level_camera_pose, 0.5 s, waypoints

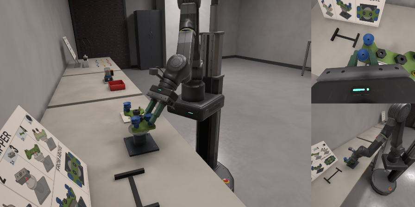R -37 309 675, -52 73 -44, -65 0 76, 31. Base. Camera 1323, -2 35 94, 100 5 0
R491577419448573456435500576031 B500500500

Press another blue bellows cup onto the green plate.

R491579419448573456435500576000
